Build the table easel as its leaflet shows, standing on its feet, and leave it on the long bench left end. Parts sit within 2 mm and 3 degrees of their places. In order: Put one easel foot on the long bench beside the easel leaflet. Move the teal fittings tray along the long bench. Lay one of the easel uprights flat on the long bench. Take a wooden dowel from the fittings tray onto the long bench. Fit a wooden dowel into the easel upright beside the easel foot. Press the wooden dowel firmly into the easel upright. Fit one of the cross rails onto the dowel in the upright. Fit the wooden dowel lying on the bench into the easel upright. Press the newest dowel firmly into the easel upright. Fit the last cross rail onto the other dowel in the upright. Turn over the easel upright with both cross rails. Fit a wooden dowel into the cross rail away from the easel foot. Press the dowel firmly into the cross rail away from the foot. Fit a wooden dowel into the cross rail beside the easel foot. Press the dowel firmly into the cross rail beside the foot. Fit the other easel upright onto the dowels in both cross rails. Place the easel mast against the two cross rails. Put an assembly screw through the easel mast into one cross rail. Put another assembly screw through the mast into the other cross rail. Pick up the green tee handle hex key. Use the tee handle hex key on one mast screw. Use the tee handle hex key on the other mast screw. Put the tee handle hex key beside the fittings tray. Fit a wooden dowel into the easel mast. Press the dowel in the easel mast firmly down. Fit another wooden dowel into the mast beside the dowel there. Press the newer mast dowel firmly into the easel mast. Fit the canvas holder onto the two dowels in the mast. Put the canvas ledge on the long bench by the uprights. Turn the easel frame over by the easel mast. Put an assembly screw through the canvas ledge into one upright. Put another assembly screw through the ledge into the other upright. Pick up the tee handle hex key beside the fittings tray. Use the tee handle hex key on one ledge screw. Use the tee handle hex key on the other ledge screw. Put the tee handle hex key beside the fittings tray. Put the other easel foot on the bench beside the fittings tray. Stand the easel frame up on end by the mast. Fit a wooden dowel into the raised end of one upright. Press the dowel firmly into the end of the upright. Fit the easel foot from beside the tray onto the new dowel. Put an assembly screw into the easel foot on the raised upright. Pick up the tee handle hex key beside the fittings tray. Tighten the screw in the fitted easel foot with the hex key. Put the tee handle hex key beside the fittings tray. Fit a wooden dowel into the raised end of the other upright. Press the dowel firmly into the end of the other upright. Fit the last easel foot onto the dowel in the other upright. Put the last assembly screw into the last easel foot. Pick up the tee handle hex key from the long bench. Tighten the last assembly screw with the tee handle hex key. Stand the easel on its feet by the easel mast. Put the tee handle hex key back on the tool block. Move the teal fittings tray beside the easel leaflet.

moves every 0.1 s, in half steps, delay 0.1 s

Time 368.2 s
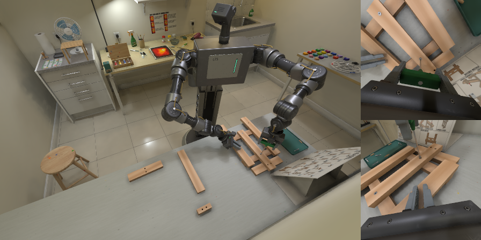C546 R595729403580556479474500403013e484661421 L627710392501600501573500432075e666614429

L503506494500622498500
L501508494498622500500
L501508492498622500500
L499510492500620500500e494492499
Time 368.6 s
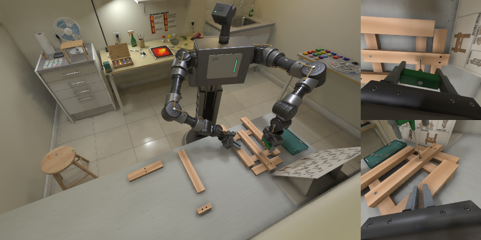C546 R595729403580556479474500403013e484661421 L628710392502600500510499401075e664610429

L499510494500620500500e500500500
L497510493498620500500e502502500
L497510493498622500500e504506501
L497508495498622500500e502504500
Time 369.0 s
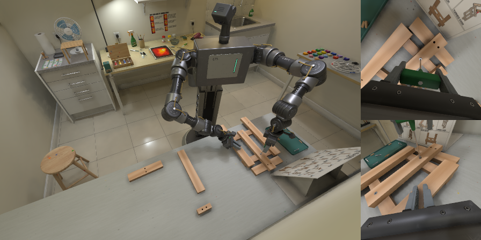C546 R595729403580556479474500403013e484661421 L628710391501600498428499431075e663608429

L497508495498620500500e504504501
L497510495498620500500e504502501
L494510497500622500500e504504501
L494510497500622500500e504504501
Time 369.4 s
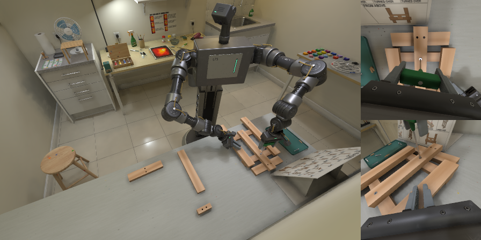C546 R595729403580556479474500403013e484661421 L627711390499600497400500505075e664608429

L494510497500620500500e506508501
L496510499500620502500e506506501
L496508499498622502500e508508501
L496508499498620502500e504504501
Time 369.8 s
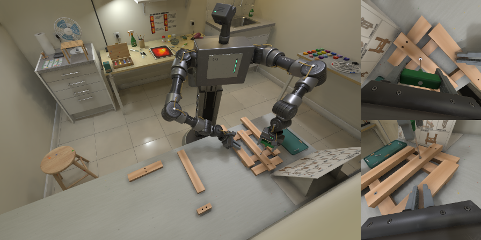C546 R595729403580556479474500403013e484661421 L626711391498600499427500569075e664609429

L498508502500622502500e502504500
L498508502500622502500e504506501
L498508502498620500500e502504500
L500508502498620500500
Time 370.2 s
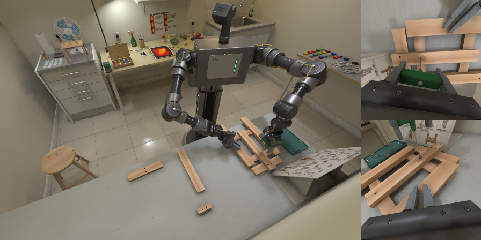C546 R595729403580556479474500403013e484661421 L626711391497600500500500600075e664609429

L502508502500614502500
L500508500500578502500
hold
L498508498500510500500
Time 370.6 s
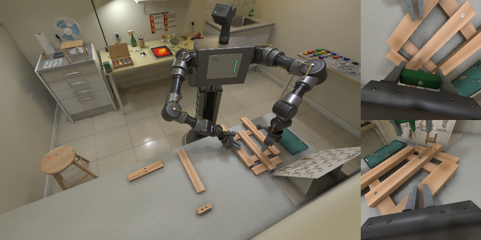C546 R595729403580556479474500403013e484661421 L626711392498600501564500577075e662607429

hold
hold
L498504498500500502500
L500498498500498502500
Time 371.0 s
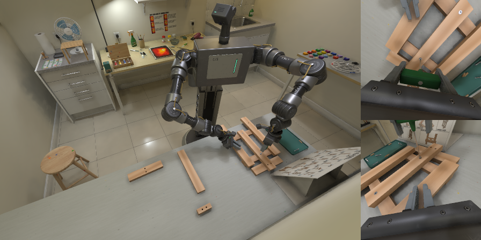C546 R595729403580556479474500403013e484661421 L626711392499600501567500574075e662606429

L500494498
L498490498500490500500
L497492495500454500500
L497496495500412500500
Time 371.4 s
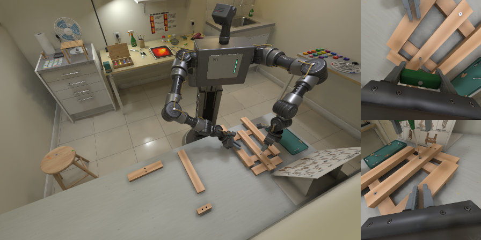C546 R596729403580556479474500403013e484661421 L626710392498600501562500578075e662606429

L499500494500388502500
L501502494500382502500
L501502494500382500500
L503500494502382500500
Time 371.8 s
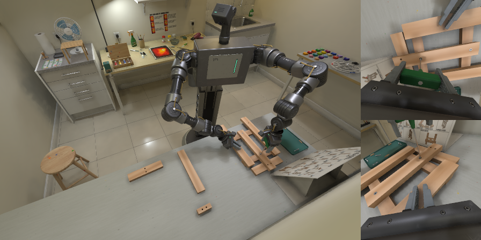C546 R596729403580556479474500403013e484661421 L626709391497600499482500598075e666612430

L501500494502384500500
L503502494500384500500
L505502497500382500500e508516501
L505500497500382500500
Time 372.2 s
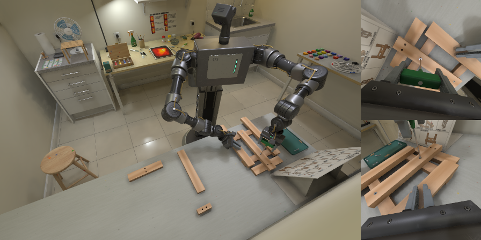C546 R595729403580556479474500403013e484661421 L626709390498600498417500555075e668616430

L505500497500382500500e504506501
L505500497500384500500e502502500
L506502499500382500500e500494500
L504500501502384500500e494498497
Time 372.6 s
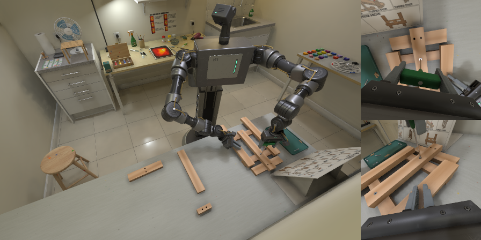C546 R595729403580556479474500403013e484662421 L627709390500600497403499478075e668617430

L504500503502382500500e494496497
L504500503500382500500e500496500
L503502505500382500500e496498499
L503500505500382502500e498496500
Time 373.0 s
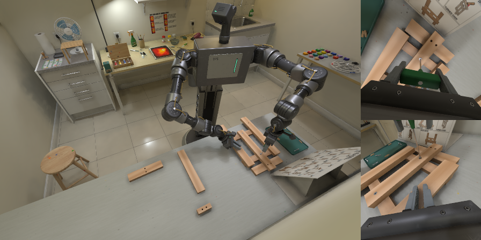C546 R596729403580556479474500403013e484661421 L628709391502600498441499419075e668617430

L501498504502382502500e496490499
L501500504502384500500
L499502504500382500500e496500499
L498500502500382500500e500496500
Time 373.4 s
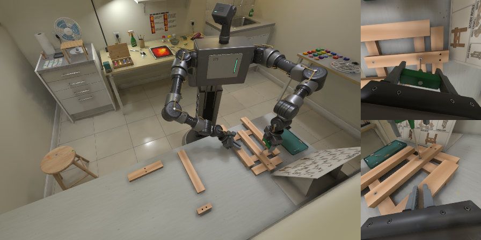C546 R596729403580556479474500403013e484661421 L628709392502600500517499402075e667616430

L496500501500382500500e500492500
L496500501502382502500e500500500
L496502501502382502500e502506500
L496502501500390500500e502502500
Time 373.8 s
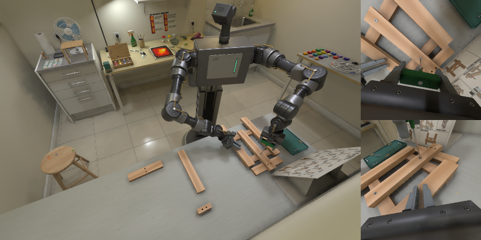C546 R595729403580556479474500403013e484661421 L627709392501600502589500454075e667616429

L498502500500428500500
L500500500500470500500
hold
hold
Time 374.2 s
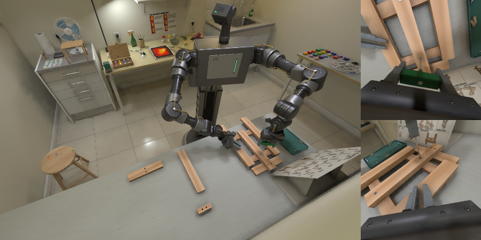C546 R595729403580556479474500403013e484661421 L627709393500600502599500485075e667616430

L500500498
L500502498
L500506498
L500508500
L500508500
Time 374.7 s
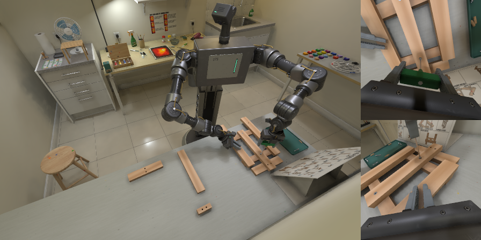C546 R595729403580556479474500403013e484661421 L627710393500600502599500484075e667617429

L500508498500524500500
L503504496500566500500e492482499
L505504497500602500500
L505504497500618500500
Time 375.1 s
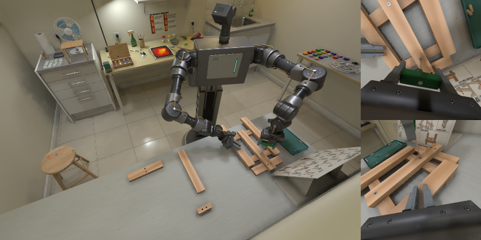C546 R596729403580556479474500403013e484661421 L627711392501600502586500450075e666615429

L505504497498620498500e484474497
L503506494498622498500
L503506494500622498500
L501508492500622498500e492492499
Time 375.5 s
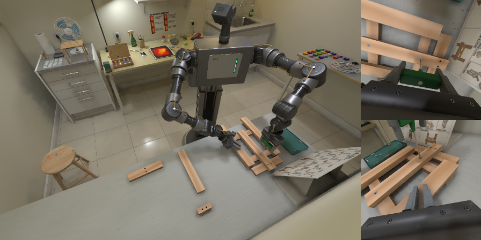C546 R595729403580556479474500403013e484661421 L628711392502600500533499405075e665611429

L501508492500622498500e494494499
L501508494498622500500e500502500
L499508494498622500500e498498500
L499508494498620500500e504504501
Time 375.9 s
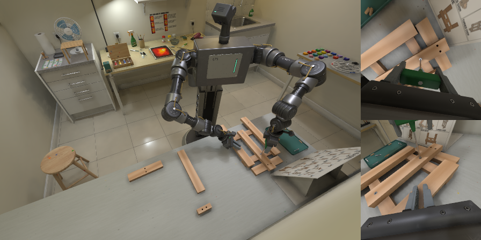C546 R595729403580556479474500403013e484661421 L628711391502600498453499412075e663609429

L497508493500622498500e498498500
L497508495498622500500e504504501
L497508495498622500500e504504501
L496508497498622500500e508508501
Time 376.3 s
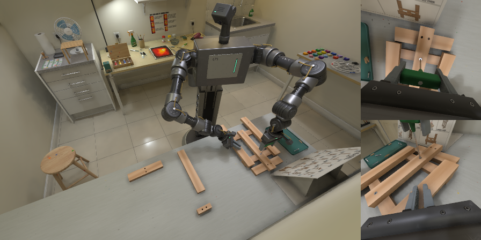C546 R595729403580556479474500403013e484661421 L627711391500600497401499483075e664609429

L496508497500622500500e502502500
L496508497500622500500e504504501
L496508499500622500500e504506501
L496508499498622500500e504506501
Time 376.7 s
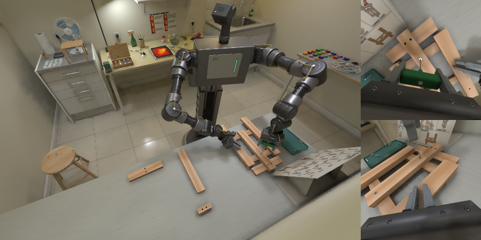C546 R595729403580556479474500403013e484661421 L626711391498600498420500560075e664609429

L496508501498624500500e502512498
L498508502500622500500e498508498
L498508502500622500500e504506501
L500508502500622502500e496498499
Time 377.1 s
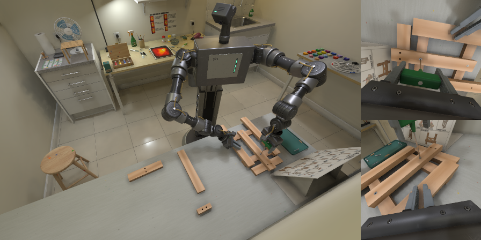C546 R595729403580556479474500403013e484661421 L626711391498600500490500599075e664610429

L500508502500622502500e490490498
L500508502500622500500e482482497
L500508502500598500500e484486497
L500508500500554500500e492494499
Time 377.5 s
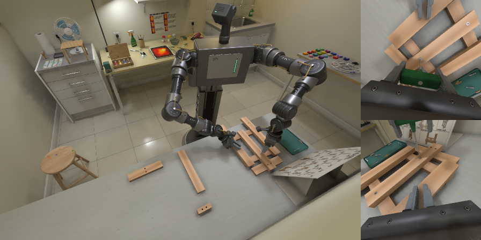C546 R595729403580556479474500403013e484661421 L626711392498600501561500579075e662606429

Le496498499
hold
hold
L498502498500500502500
L498498498500498502500
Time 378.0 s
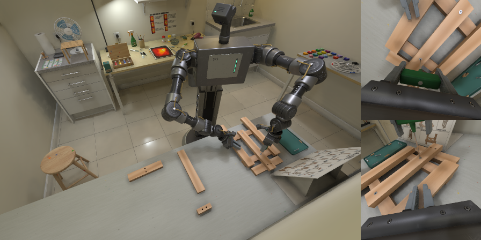C546 R595729403580556479474500403013e484661421 L626711392498600501567500574075e661606429

L498492498
L498488498500492500500
L496492497500454500500
L497498495500412500500
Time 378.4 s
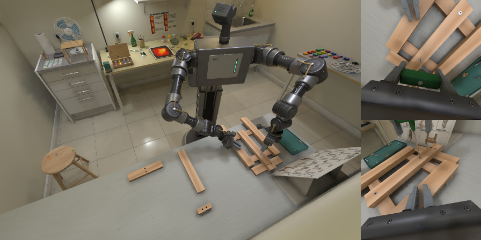C546 R596729403580556479474500403013e484661421 L626710392498600501563500578075e662605429

L499502496500388502500
L503500494500382502500
L503502494500384500500
L503500494500382500500
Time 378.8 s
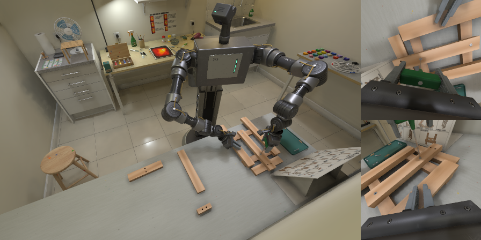C546 R596729403580556479474500403013e484661421 L626710391497600499493500600075e666611430

L501502494500382500500
L503500494500382500500
L505500495502384500500e508516501
L507500497502382500500
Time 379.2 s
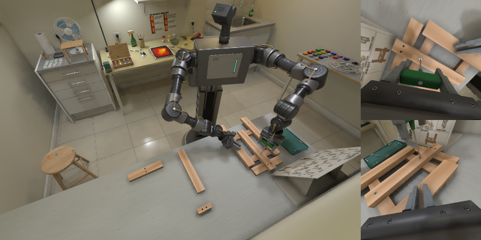C546 R595729403580556479474500403013e484661421 L626710390498600497423500564075e668616430

L505500497500382500500
L504500499500382500500e504508501
L504502499500382500500e500500500
L504502501500382500500e496496497
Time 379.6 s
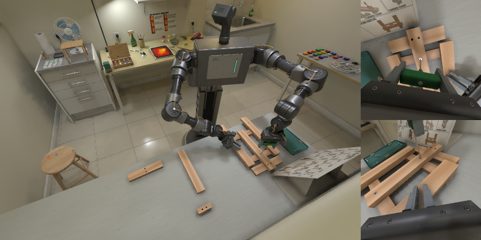C546 R596729403580556479474500403013e483662421 L627710390500600497401500488075e669618430

L504500501502384500500e494498497
L504500503502382502500e496490499
L503502505500382500500
L501498504500382500500e496492499
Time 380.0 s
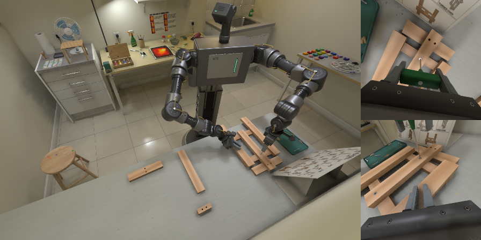C546 R596729403580556479474500403013e484661421 L628710391501600498433499426075e668617430

L501500504502382500500e498494500
L501500504502384500500e498490500
L501500504500382500500e502498500
L500500502500382500500e500494500
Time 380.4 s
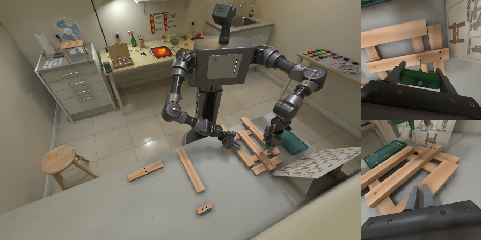C546 R595729403580556479474500403013e484661421 L628710392502600500517500401075e667616430

L497502504500382500500
L494500501502382502500e500502500
L494500501502382502500e500500500
L496500499500388500500
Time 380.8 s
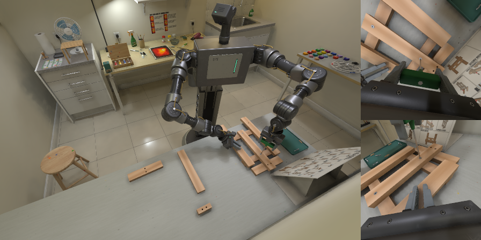C546 R596729403580556479474500403013e484661421 L627710392501600502583500444075e667616429

L498500500500426500500
L500500500500468500500
hold
hold
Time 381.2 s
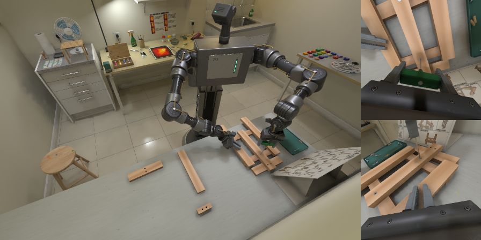C546 R596729403580556479474500403013e484661421 L627710393500600502599500485075e668618430

hold
L500506500
L500510500
L500512498
L500510498500506500500
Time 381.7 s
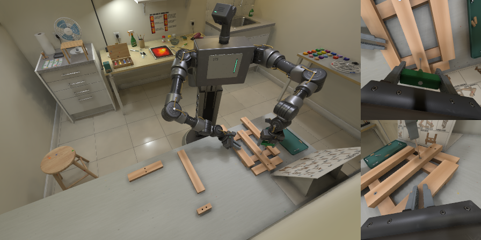C546 R596729403580556479474500403013e484661421 L627711393500600502599500484075e668619429

L502510498500536500500
L505504497500570500500e496482499
L505506497500592500500
L505506497500598500500
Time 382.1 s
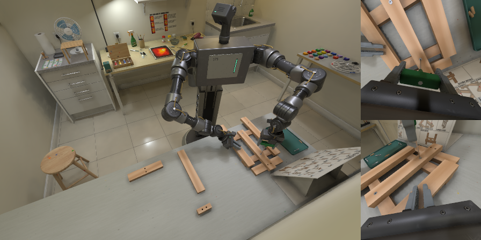C546 R595729403580556479474500403013e484661421 L627711393501600502593500464075e667618429

L503508494500600498500
L503510494500600498500e486478498
L503510494498600498500
L503510494498594500500
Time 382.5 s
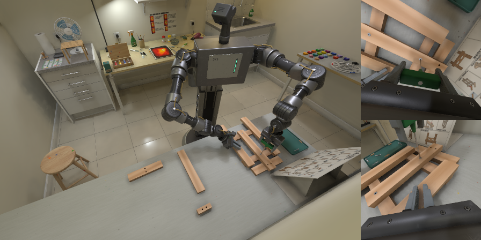C546 R595729403580556479474500403013e484662421 L628712392502600501545500411075e665613429

L503510494500564500500
hold
hold
hold
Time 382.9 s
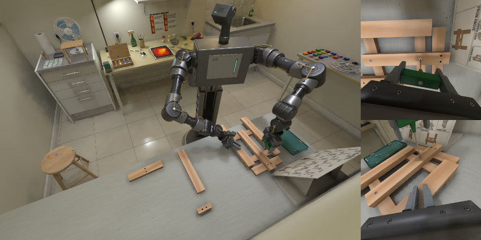C546 R595729403580556479474500403013e484662421 L628712392501600500512500401075e664611429

L501510496498540498500
L501510494498570498500
L501510494498560498500
L503510496
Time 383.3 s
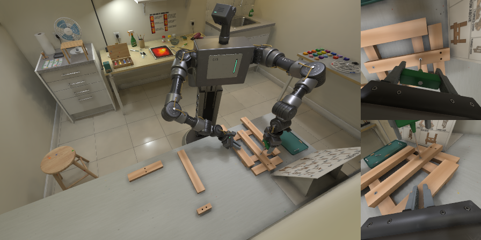C546 R595729403580556479474500403013e484662421 L628712391502600499485500401075e663610429

hold
L503510496500504500500
hold
hold
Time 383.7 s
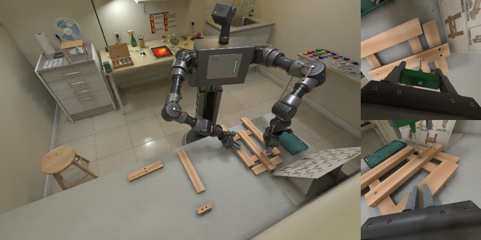C546 R595729403580556479474500403013e484662421 L628712391502600499480500402075e663610429

L501510496498538500500e500508498
L501510496498568500500
L501510496498558500500
L503510496498530500500
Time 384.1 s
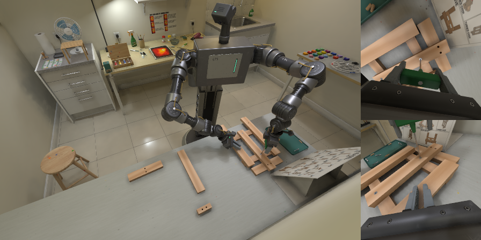C546 R595729403580556479474500403013e484661421 L628712391501600499456499410075e663609429

hold
hold
hold
L501510496500538498500
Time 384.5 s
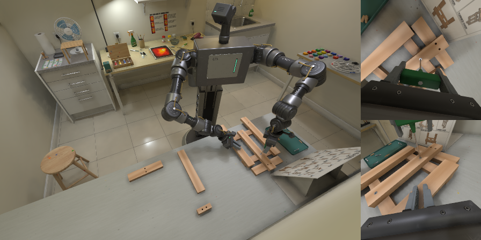C546 R595729403580556479474500403013e484661421 L628712391501600498451499413075e664609429

L499510494500568498500e498510498
L499510496498558498500
L501510496498528500500
hold
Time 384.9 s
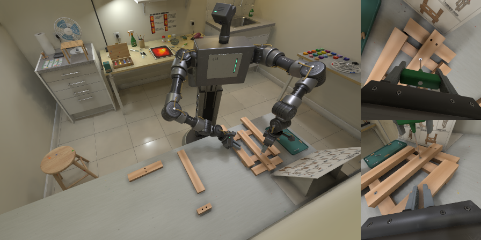C546 R595729403580556479474500403013e484661421 L627712391502600498427500432075e663610429

hold
hold
L501510496500538500500
L499510496498568500500e502506500
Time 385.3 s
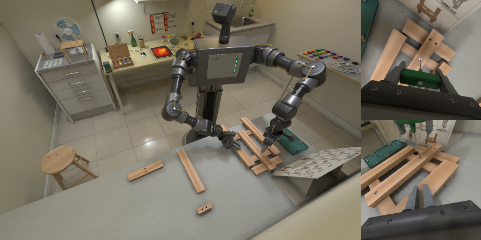C546 R595729403580556479474500403013e484661421 L628712391501600498425499433075e663610429

L499510496498558500500e506510501
L501510496498528500500
L501510496
hold
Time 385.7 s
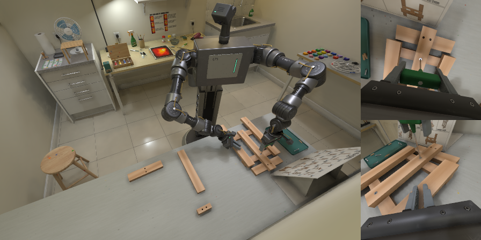C546 R595729403580556479474500403013e484661421 L627712391500600498409499458075e664610429

hold
L499510496498538500500
L499510496498568500500
L499510496498558500500
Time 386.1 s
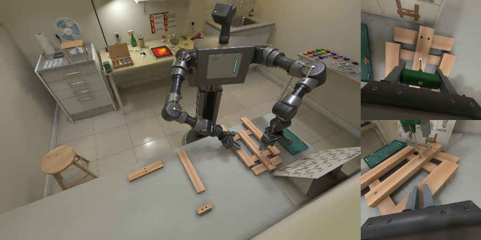C546 R595729403580556479474500403013e484661421 L627712390500600497403499478075e664609429

L499510496500528500500
hold
hold
L500510498
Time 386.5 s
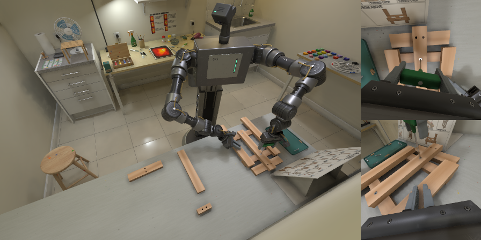C546 R595729403580556479474500403013e484661421 L627712390500600498401500488075e663609429

L500510498498524502500e510510502
L498510498498556502500e508508501
L496510497498564500500e502504500
L498510498500542500500
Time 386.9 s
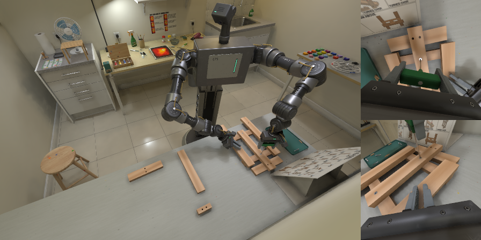C546 R595729403580556479474500403013e484661421 L627712390499600497400499509075e664609429

hold
hold
hold
L498510498498524500500
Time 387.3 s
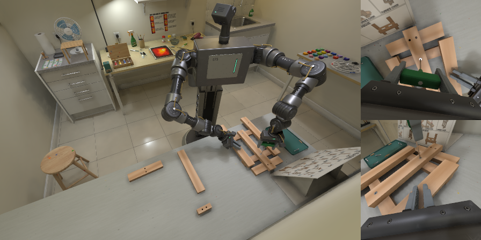C546 R595729403580556479474500403013e484661421 L627712390499600498402500518075e663609429

L498510498498540500500e504514499
L499510496500534500500
L501510496500520502500
hold
